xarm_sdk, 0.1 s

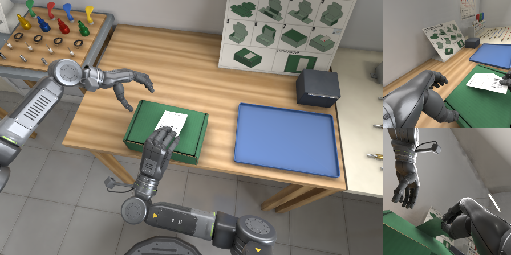R 509 -55 926, 89 -34 -31, 31 -8 95, 0, tips 16 40 124, 23 50 125, 5 51 125, -12 47 120, -27 49 109. L 630 40 916, -19 -40 -90, -76 63 -12, 76, tips 15 -3 125, 21 -93 126, 4 -96 125, -13 -96 122, -28 -95 107. Base. Camera 213 -151 1528, 46 3 -89, 4 -100 -1
right.set_servo_cartesian([508.8, -55.4, 926.4, 108.4, 2.0, 69.9])
right.set_gripper_position(0)
right.move_thumb(16.1, 40.4, 123.6)
right.move_index(22.8, 49.5, 125.1)
right.move_middle(4.8, 50.6, 125.1)
right.move_ring(-12.0, 47.1, 120.5)
right.move_little(-27.1, 49.4, 109.4)
left.set_servo_cartesian([629.8, 39.8, 916.4, -172.3, -25.4, -133.0])
left.set_gripper_position(674)
left.move_thumb(15.0, -3.5, 124.7)
left.move_index(21.0, -93.1, 125.5)
left.move_middle(4.3, -96.0, 125.2)
left.move_ring(-12.6, -96.4, 121.6)
left.move_little(-27.8, -94.9, 107.1)
base.move(0.0, 0.0, 0.0)

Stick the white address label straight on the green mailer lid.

right.set_servo_cartesian([503.5, -55.5, 916.6, 111.6, 2.7, 70.0])
right.set_gripper_position(1)
right.move_thumb(17.7, 56.7, 117.3)
right.move_index(19.8, 37.1, 119.2)
right.move_middle(5.0, 43.6, 121.2)
right.move_ring(-11.6, 46.3, 119.8)
right.move_little(-27.2, 49.3, 109.4)
left.set_servo_cartesian([618.4, 21.3, 922.5, -173.3, -21.9, -135.5])
left.set_gripper_position(514)
left.move_thumb(14.9, -14.1, 124.7)
left.move_index(21.1, -82.4, 125.6)
left.move_middle(4.3, -84.8, 125.3)
left.move_ring(-12.6, -84.7, 121.6)
left.move_little(-27.8, -84.9, 109.0)
base.move(0.1, 0.0, 0.0)
